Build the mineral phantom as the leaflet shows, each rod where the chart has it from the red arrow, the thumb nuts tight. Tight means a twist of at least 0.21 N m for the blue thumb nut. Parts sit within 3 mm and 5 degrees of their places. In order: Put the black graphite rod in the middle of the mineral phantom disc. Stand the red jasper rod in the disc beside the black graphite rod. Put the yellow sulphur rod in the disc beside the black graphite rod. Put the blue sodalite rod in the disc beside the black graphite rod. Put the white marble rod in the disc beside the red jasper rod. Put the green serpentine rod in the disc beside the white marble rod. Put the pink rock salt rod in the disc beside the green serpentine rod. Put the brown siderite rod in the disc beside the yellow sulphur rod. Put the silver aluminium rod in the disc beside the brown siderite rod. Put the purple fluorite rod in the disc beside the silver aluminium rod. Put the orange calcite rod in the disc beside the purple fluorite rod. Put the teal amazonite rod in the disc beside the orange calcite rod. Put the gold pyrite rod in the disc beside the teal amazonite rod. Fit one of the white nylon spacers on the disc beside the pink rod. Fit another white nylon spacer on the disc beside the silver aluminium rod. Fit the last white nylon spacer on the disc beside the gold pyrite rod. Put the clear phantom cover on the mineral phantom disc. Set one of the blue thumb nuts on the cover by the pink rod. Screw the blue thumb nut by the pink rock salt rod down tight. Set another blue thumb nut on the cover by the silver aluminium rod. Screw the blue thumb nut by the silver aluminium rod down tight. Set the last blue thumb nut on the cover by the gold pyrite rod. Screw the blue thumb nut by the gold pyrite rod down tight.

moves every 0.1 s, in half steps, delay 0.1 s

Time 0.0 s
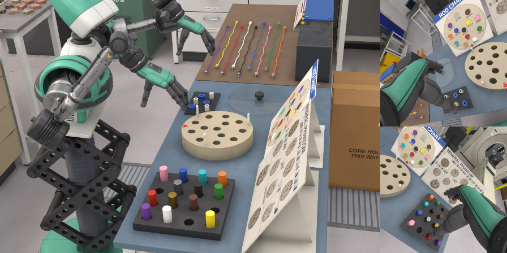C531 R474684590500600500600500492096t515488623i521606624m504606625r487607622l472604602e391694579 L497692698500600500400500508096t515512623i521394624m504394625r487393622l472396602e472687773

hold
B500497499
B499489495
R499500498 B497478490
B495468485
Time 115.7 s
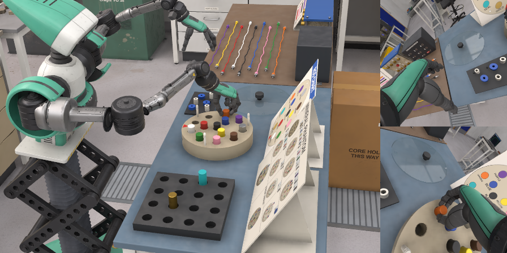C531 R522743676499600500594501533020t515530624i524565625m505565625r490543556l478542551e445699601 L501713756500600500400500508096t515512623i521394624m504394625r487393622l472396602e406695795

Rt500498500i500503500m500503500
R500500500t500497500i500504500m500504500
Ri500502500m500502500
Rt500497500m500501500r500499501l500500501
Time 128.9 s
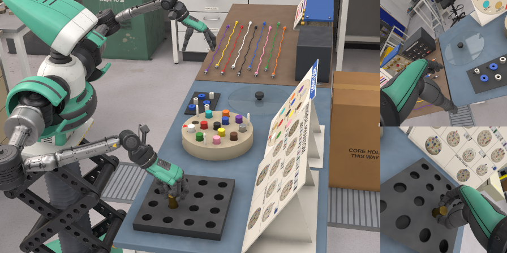C531 R476744561499600500599501484020t515529624i524563625m507565625r490540566l479539559e370699541 L501713756500600500400500508096t515512623i521394624m504394625r487393622l472396602e406695795

R500490500t502523492m499488495r500500497
R499474502r500500497l501501497
R498444500t502522493m500489496
R500414500t502521493m500490496r500500497
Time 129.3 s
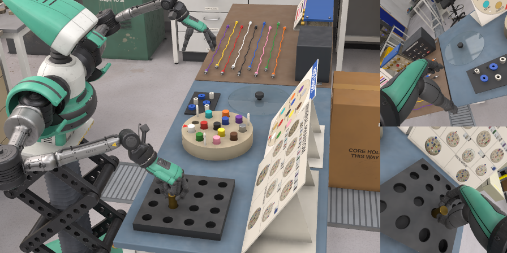C531 R476742561499600500599501484017t515531624i523562625m506564625r490540562l479539556e370698541 L501713756500600500400500508096t515512623i521394624m504394625r487393622l472396602e406695795

R501392506t502519493i499490497r500500497l500500498
R505388523t501518494i499491497m500491496l500500498e533482499
R510408551500494500500t501517495m500491497r500501498l500500498e545480500
R515442581500486500500t501516495i499492498l500501498e550482503
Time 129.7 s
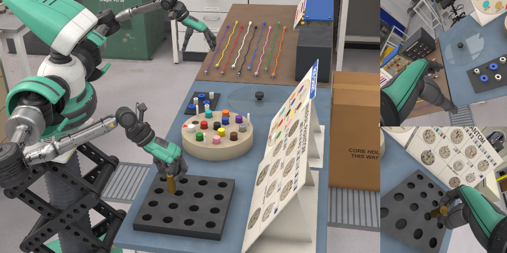C531 R476724562500600500599500484017t515531624i524562625m506564625r490540559l479540553e373696541 L501713756500600500400500508096t515512623i521394624m504394625r487393622l472396602e406695795

R518476605500482502500t501515495m499492497r500501499
R521488614500482500500i499493498r499501499
R521496616500482500500t501514496l500501499
R519502617500482500500t501513496r499501499
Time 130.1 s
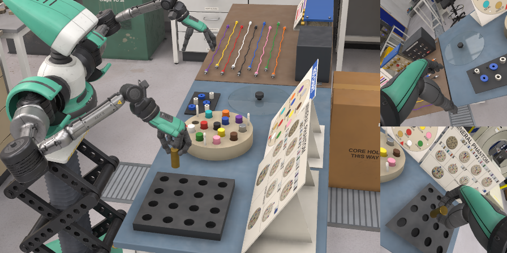C531 R480716581499600500600501495017t515531624i524562625m506564625r490541557l479541551e385693542 L501713756500600500400500508096t515512623i521394624m504394625r487393622l472396602e406695795

R521502616500482500500i499494498m500493497r500501499l500501500e575490521
R521502616500482500500r500502499e576486527
R521500616502482500500e578488533
R519500617502482500500e579488541
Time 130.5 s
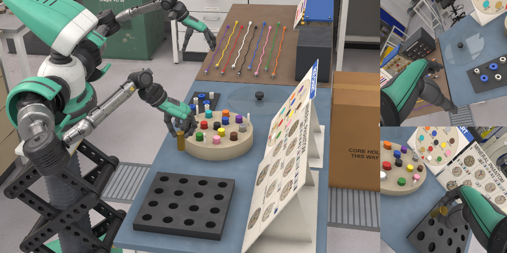C531 R484716604499600500600501507017t515531624i524562625m506564625r490542556l478542551e400691546 L501713756500600500400500508096t515512623i521394624m504394625r487393622l472396602e406696795

R519500617502482500500e579486547
R517498617500484498500
R517498617500484498500
R517500615500482500500
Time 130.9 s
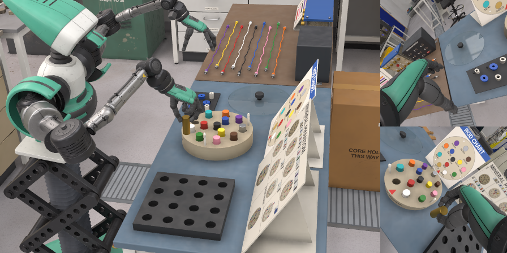C531 R488717628499600500598501519017t515531624i524562625m506564625r490543556l478542551e416689555 L501713756500600500400500508096t515512623i521394624m504394625r487393622l472396602e406695795

R519500615502482500500
R521500616502482500500e562488574
R522504610501484498500
R519514600500484498500
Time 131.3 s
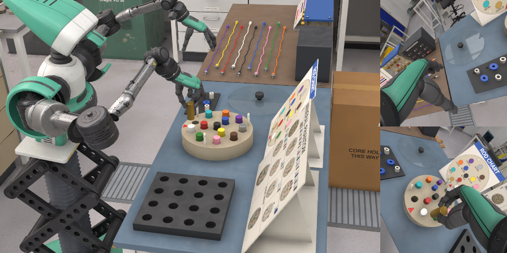C531 R492717651499600500595501531017t515531624i524562625m506564625r490543556l478542551e430687569 L501713756500600500400500508096t515512623i521394624m504394625r487393622l472396602e406695795

R514534577501486498500
R507558548
R503562520502498500500
R501550506
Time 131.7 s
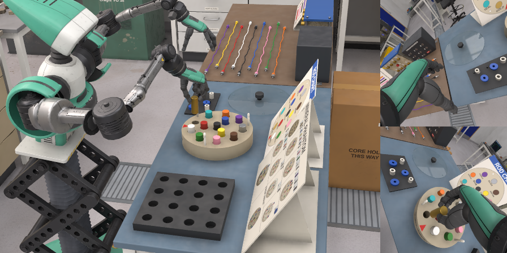C531 R495723667499600500592501539017t515531624i524562625m506564625r490543556l478542551e438689580 L501713757500600500400500508096t515512623i521394624m504394625r487393622l472396602e406695795

R502526500
hold
R500500500
hold
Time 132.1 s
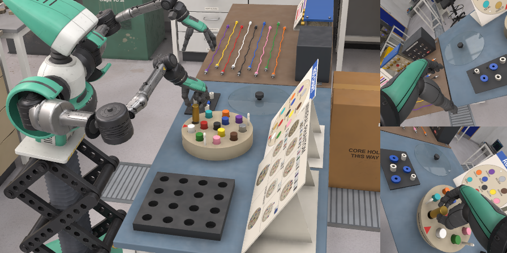C531 R495730668499600500592501539017t515531624i524562625m506564625r490543556l478542551e438693580 L501713756500600500400500508096t515512623i521394624m504394625r487393622l472396602e406695795

hold
R498502500
R496506501e500494502
R497510503
R498512500
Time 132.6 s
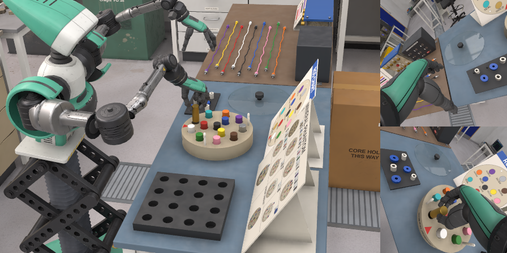C531 R495731668499600500592501539017t515531624i524562625m506564625r490543556l478542551e438693580 L501713756500600500400500508096t515512623i521394624m504394625r487393622l472396602e406695795

R500516500
R500518498
R498528499
R498538499t501510497i499495498m500494497
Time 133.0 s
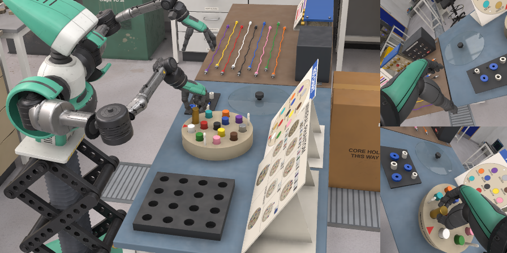C531 R495734668499600500592501539017t515531624i524562625m506564625r490543556l478542551e438694580 L501713756500600500400500508096t515512623i521394624m504394625r487393622l472396602e406695795

R498540500t500504499i500498499m500498499
R500530500t500499500i500501500m500501500
R498518500t500499500i500502500
Rt500498500i500502500m500502500
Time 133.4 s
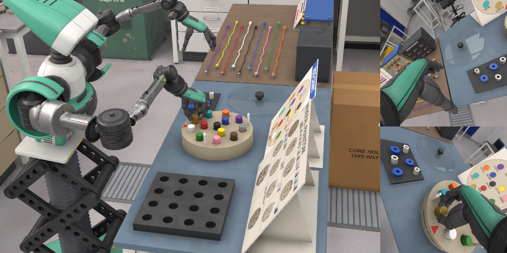C531 R495742668499600500592501539019t515530624i524562625m506565625r490543556l478542551e438697580 L501713756500600500400500508096t515512623i521394624m504394625r487393622l472396602e406696795

Rt500498500i500503500m500503500
Rt500496500i500506500m500505500r500499501l500499501
Rm500503500r500500503l500500503
Rt500497500r500499504l500499504
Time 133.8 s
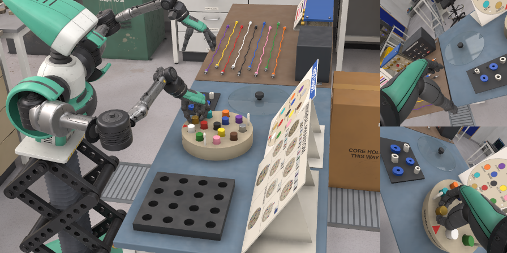C531 R494742668499600500592501539025t515527624i524566625m506568625r490543556l478542551e438698580 L501713756500600500400500508096t515512623i521394624m504394625r487393622l472396602e406695795

Ri499501500r500497505l501497504
Rr500498506l501498505 Li501500500r500508501l500501501
Rl500500503 Li502500500m501500500r500538496l502520507
Rr500501503l500500503 Lm502500500r502563471l505552499
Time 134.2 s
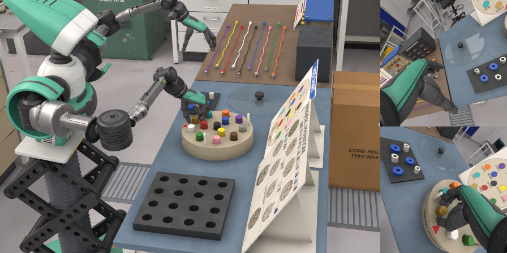C531 R494742668499600500592501539031t515524624i524570625m506570625r490540562l478539556e438698580 L501713756500600500400500508096t515512623i521394624m504394625r487395622l472396602e406695795

Rr500500502 Li502500500r502555450l507563471
Lr502528451l505543452
Lr501505472l502514460
Ll501500484
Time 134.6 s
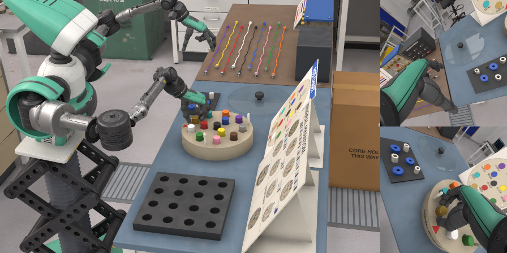C531 R494742668499600500592501539031t515524624i523570625m506570625r490540566l478539559e438698580 L501713756500600500400500508096t515512623i524395624m506394625r490460577l479462579e406695795

Lr500499497l501500498
R500490500 Lr500500498l501500498
R500476500 Ll500499497
R500446500
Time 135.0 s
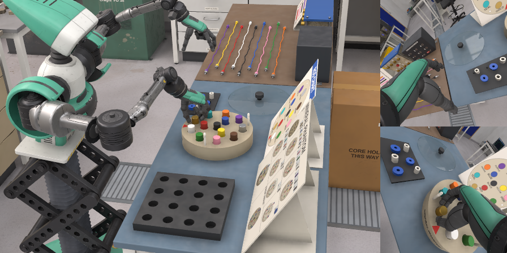C531 R494742668499600500592501539031t515524624i523570625m506570625r490540566l478539559e438698580 L501713756500600500400500508096t515512623i524395624m506394625r490460567l479462562e406696795

R502416500e499456502
R499400486
R490402465
R480428439500508500500 L500502492500502500500t500498501i500503501m500501500
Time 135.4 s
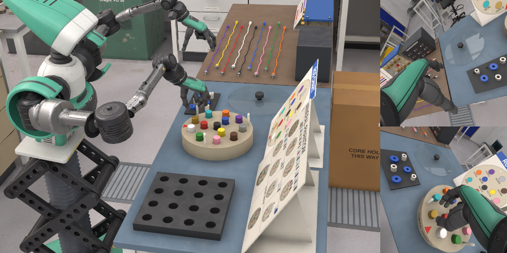C531 R495728668500600500592500539031t515524624i523570625m506570625r490540566l478539559e438690580 L501713756500600500400500508096t515512623i524395624m506394625r490460566l479461560e406695795

R474460416500516500500 L501502479500504500500t500494502i500505502m500503501r500500499l500500499
R468486401500522500500 L502508456500508500500t500496501i500508501m500505500r500500501
R465494393498520500500e437498422 L506518431500512500500t500495501i500505500r500500501
R464494389499520502500 L507526408500518500500t500491500i500508499m500508499r500500501
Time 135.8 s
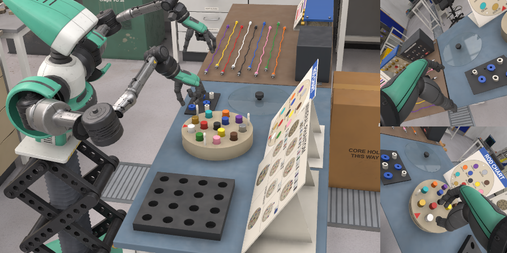C531 R490718653500600500595500531031t515524624i523570625m506570625r490540566l478539559e430688569 L501714753500600500401500511095t515508624i524400626m506397626r490460565l478461559e408695794

R463494387499520502500 L509526397500520500500t500488500m500512500
R461496388500520502500 L510524395500520500500t500489500m500512500l500500501
R461496386500518500500 L515526396500522500500t500489500i500505499m500512500
R461496386499518502500e407510444 L513532398500522500500t500489500i500511500m500512500
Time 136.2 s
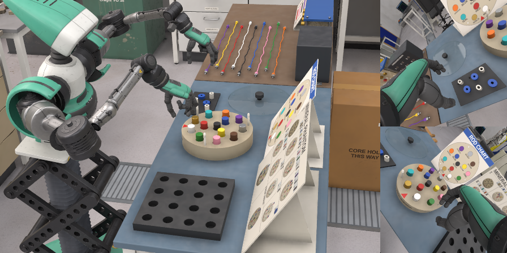C531 R482717631500600500598500518031t515524624i523570625m506570625r490540566l478539559e415689555 L503719733499600500403500523073t515496625i524408625m506409625r490460566l478461559e418696792

R461494388499518502500e405502454 L511542405500524500500t500489500i500513500m500512500l501500500
R464494389499518502500 L508558418500518498500t500490500i500512500m500512500
R464494389500520500500 L505574435500510498500t500491500i500512500m500512500
R461496388500520500500 L504582454t500491500i500510500m500505500
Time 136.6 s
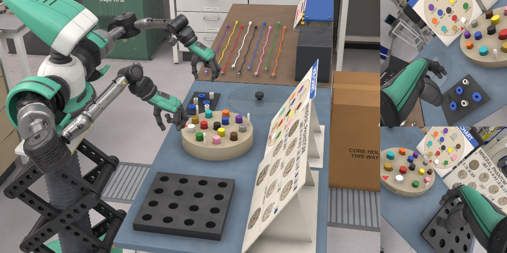C531 R475715608500600500600500506031t515524624i523570625m506570625r490540566l478539559e396690545 L506727714499600501407499538047t515484625i524421625m506423625r490460566l479461560e430697787

R461494388500518500500 L502578475t500497500i500505500m500504500
R461494388499518502500 L500562492t500497500i500503500
R464492389499518502500 L500542500t500497499i500502500m500504499r500500499l500500499
R466494397498518500500 L499522502t500498500i500501500m501501500l500501500
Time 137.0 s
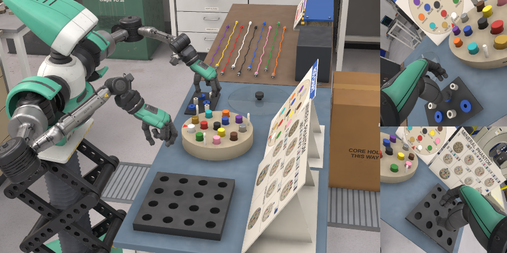C531 R467715586500600501600500493031t515524624i523570625m506570625r490540566l478539559e376693541 L506742708500600501408500539032t515477625i524430625m506430625r490460566l479461560e433700786

R469494411500516500500
R476494432500512500500 L500502500
R485496452498508500500
R492498473 L500500500l500499500
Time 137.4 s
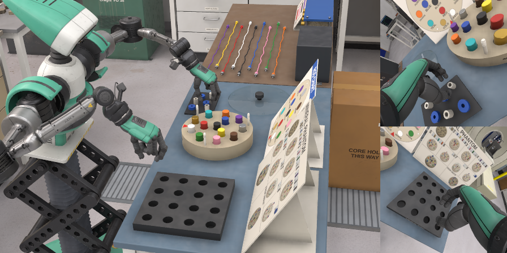C531 R461713568500600501598500482031t515524624i523570625m506570625r490540566l478539559e363695541 L506745708500600500408500539029t515475625i524431625m507431625r490460566l479462560e432701786

R497498488
hold
hold
R500500500
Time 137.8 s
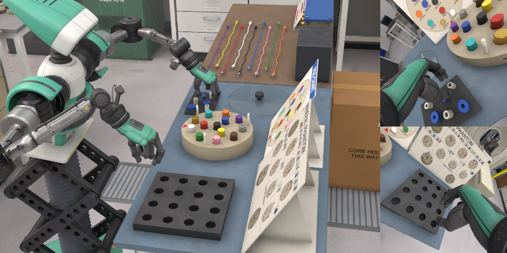C531 R460713564500600500598500480031t515524624i523570625m506570625r490540566l478539559e361695542 L506745708500600500408500539029t515475625i524431625m507431625r490460566l478461560e432701786

hold
hold
hold
L500500502
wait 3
L500506500i500501500
L498514499t500498500
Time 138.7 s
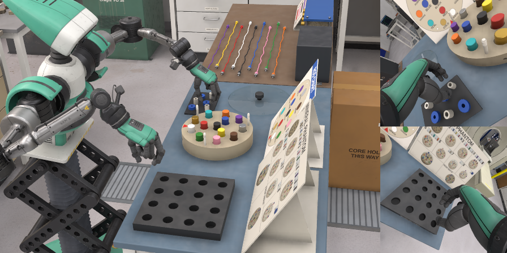C531 R460713564500600500598500480031t515524624i523570625m506570625r490540566l478539559e361695542 L506746708500600500408500539029t515475625i524431625m507431625r490460566l478461560e432701786

L498526499m500501500
L496530499t500496500i500503500m500503500
L498526499t500494500i500505500m500505500
L498518499i500505500m500505500
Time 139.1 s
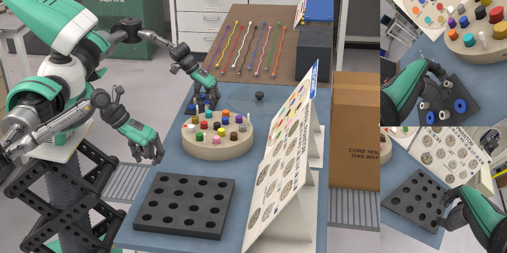C531 R460713564500600500598500480031t515524624i523570625m506570625r490540566l478539559e361695542 L506751708500600500408500539024t515472625i524433625m507433625r490460566l478461560e432702786

L500508498t500495500i500505500m500505500
Lt500496500i500505500m500505500
Lt500493498i500503499m499503499l501500499
Lt501488496i499505498m499505498r500500497l501500497
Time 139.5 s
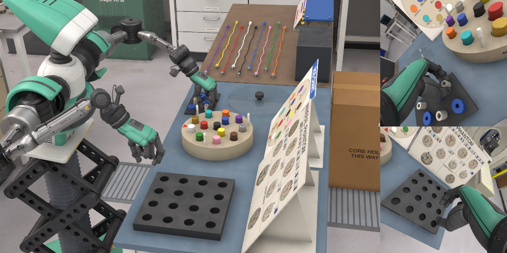C531 R460713564500600500598500480031t515524624i523570625m506570625r490540566l478539559e361695542 L505752708500600500408500539013t516467625i524439626m507439626r490460566l478461560e432702786

hold
L498492500t500492498i499505499m500505498r500500497
L498478500t500491497i499506498m500506497r500500497l501500498
L498450500l501500498
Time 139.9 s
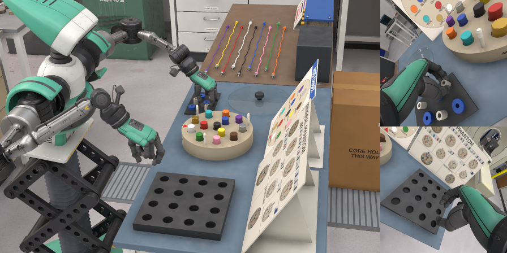C531 R460713564500600500598500480031t515524624i523570625m506570625r490540566l478539559e361695542 L505752708500600500408500539010t516464624i524440625m506439625r490460563l479461557e432702786

L500420502m500505498r500500497l500500498
L499398494i499504499r500500497l500500498e511476495
L497390480
L495402454500502500500t499491497r500499498l500499498
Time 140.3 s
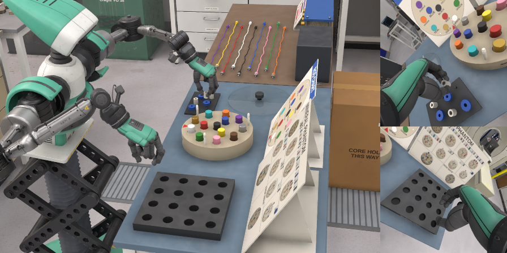C531 R460713564500600500598500480031t515524624i523570625m506570625r490540566l478539559e361695542 L505735707500600500408500539009t516464624i524440625m506440625r490460559l479460554e433700786

L496428423500506502500
L495458400500510502500
L497482392500510500500r500499499l500499498
L496494388500510500500e570494430
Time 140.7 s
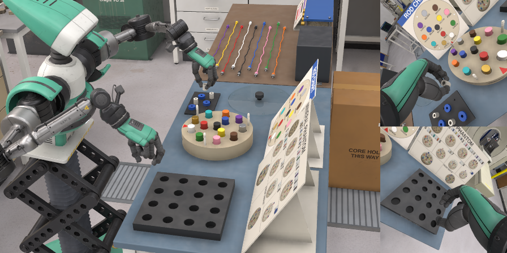C531 R460713564500600500598500480031t515524624i523570625m506570625r490540566l478539559e361695542 L504723692500600500410499543009t515464624i524440625m506439625r490459558l478459552e444697778

L494498386500508500500t500492498r500499499e566490423
L492498385500508500500r499499499e561490418
L491500383498508499500l500499500e554492415
L493502382500510498500r500499499
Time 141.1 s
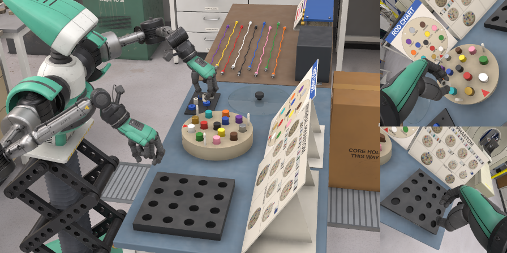C531 R460713564500600500598500480031t515524624i523570625m506570625r490540566l478539559e361695542 L503722669499600501412499548009t515464624i523440625m506439625r490458556l478459551e458695763

L497500382500510498500t499493498m500504499r500499499
L497500384500510500500t499494498
L494500386498508500500i499503499
L493504401498508499500e518492418
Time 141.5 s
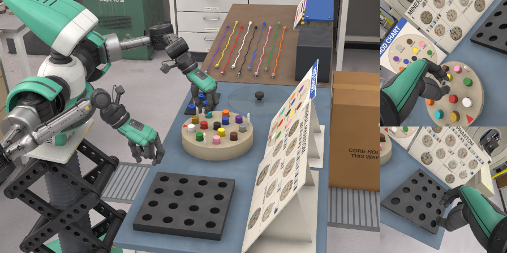C531 R460713564500600500598500480031t515524624i523570625m506570625r490540566l478539559e361695542 L502723646499600501416499554010t515465624i523441625m506439625r490457556l478458551e467694743

L495514419498506499500t500495498i500502499m500503498r500500501l501501501
L498524447498504499500
L500528473
L501520494t500492498i499504499m500504499
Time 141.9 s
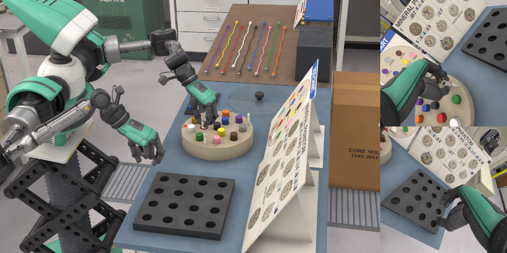C531 R460713564500600500598500480031t515524624i523570625m506570625r490540566l478539559e361695542 L501726631499600500418499557010t515465624i524440625m506439625r490457557l478459552e469694729

L500510500t500493498i499503499
Lt500492498i499504499r500499499l500500499
L500500500
Lt500493498i499503499
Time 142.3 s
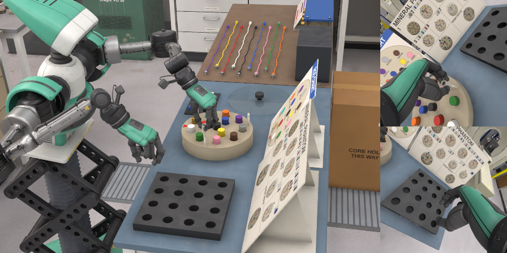C531 R460713564500600500598500480031t515524624i523570625m506570625r490540566l478539559e361695542 L501728630500600500418500557010t515465624i524441625m506439625r490457556l478459551e470695728

hold
L500502500t500494498
L500504498l500500501
L500508498t500495499r500501500
L500510500m500503499
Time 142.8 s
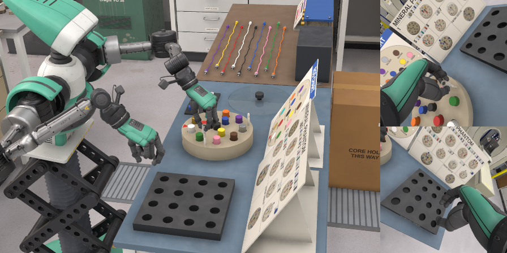C531 R460713564500600500598500480031t515524624i523570625m506570625r490540566l478539559e361695542 L502728630500600500418500557010t515465624i523440625m506440625r490457556l478459551e470695728

L498514500
L500518500
L500532500i500502500r500500501
L502544500t500496499i500501500m500502499
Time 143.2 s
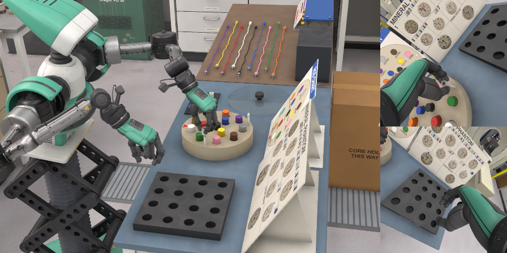C531 R460713564500600500598500480031t515524624i523570625m506570625r490540566l478539559e361695542 L501731630500600500418500557010t515465624i523441625m506440625r490458556l478459551e470697728

L500548500t500499500m500501500r499500500
L500540502t500501500i500500499m500499500r500500499
L499526502t500501500i500499500
Lt500502500i500498500m500498500
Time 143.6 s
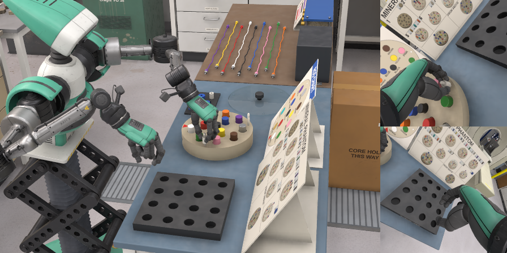C531 R460713564500600500598500480031t515524624i523570625m506570625r490540566l478539559e361695542 L502740630500600500418500557011t515466625i524440625m506439625r490458557l478459552e470701729

Lt500503500i500497500m500497500
Lt500506500i500494500m500494500r500501501l500501501
Lm500496500r500501504l501502503
Ll501502503
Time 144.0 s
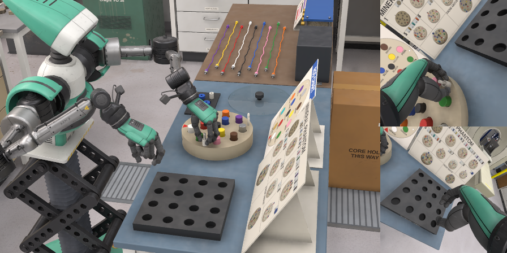C531 R460713564500600500598500480031t515524624i523570625m506570625r490540566l478539559e361695542 L502741630500600500418500557018t515469625i524437625m506436625r490458556l478459552e469702729

Lr500501507l501501505
L500490500
L500476500r500501505l500500503e501482498
L499450504l500500502
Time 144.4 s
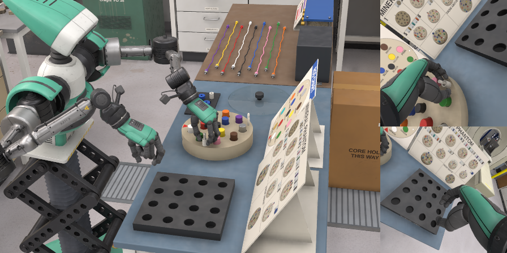C531 R460713564500600500598500480031t515524624i523570625m506570625r490540566l478539559e361695542 L502741630500600500418500557024t515473625i524433625m506433625r490459563l479461557e470701729

L501424512
L503420538t500501500l500500501
L507442572502502500500
L510472603m500499500e482492589
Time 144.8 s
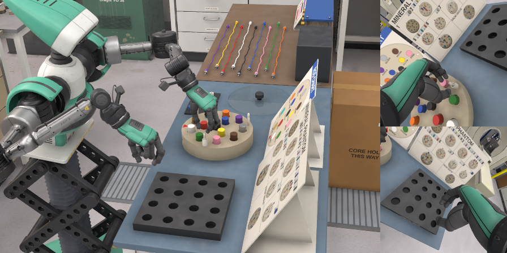C531 R460713564500600500598500480031t515524624i523570625m506570625r490540566l478539559e361695542 L502728633500600500418500557025t515473625i524433625m506433625r490460566l478461559e469696731

L508490615500502502500e471502605
L509500617500502502500l501500501e465508603
L511500617500504502500e457508598
L511500617i500499500
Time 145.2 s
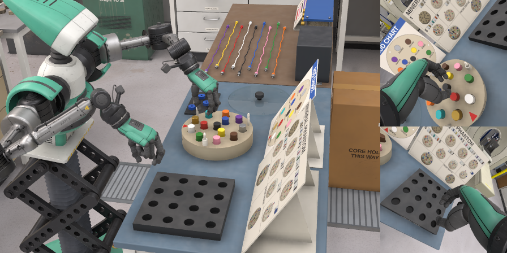C531 R460713564500600500598500480031t515524624i523570625m506570625r490540566l478539559e361695542 L504725654500600500419500558026t515474625i524433625m506433625r490460566l478461559e464695750

L511498617500502500500
L511500617500502500500
L511498619
L511498619502502501500t500501500m500499500
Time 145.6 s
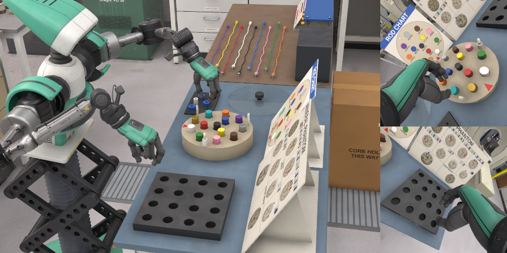C531 R460713564500600500598500480031t515524624i523570625m506570625r490540566l478539559e361695542 L506725677500600499420501560026t515474625i524432625m506432625r490460566l479461560e453697768

L511500619502502501500
L511500617500504502500
L509500615
L508504615500502500500t500501500i500499500
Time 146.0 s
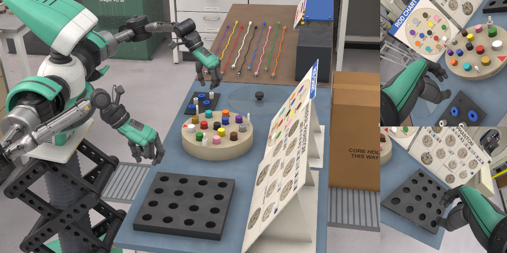C531 R460713564500600500598500480031t515524624i523570625m506570625r490540566l478539559e361695542 L508725701500600500421500561028t515474625i524432625m506432625r490460566l479461560e440698781

L509510617500502500500
L509528609
L510554594500502500500
L507576566
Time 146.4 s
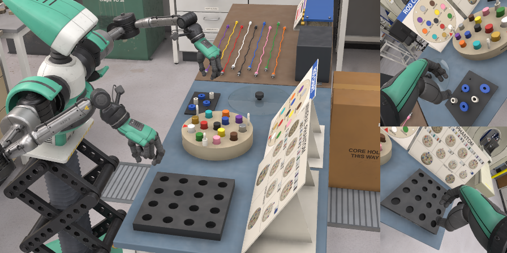C531 R460713564500600500598500480031t515524624i523570625m506570625r490540566l478539559e361695542 L510727724500600499422500562029t514475625i524431625m506432625r490460566l479461560e426698789

L505582538
L503570514
L502548501
L502526500
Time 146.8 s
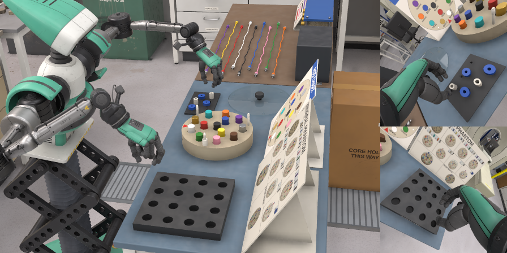C531 R460713564500600500598500480031t515524624i523570625m506570625r490540566l478539559e361695542 L511742733500600499422500563029t514475625i524431625m506432625r490460566l479461560e421698791

hold
hold
hold
L500508500t501499500
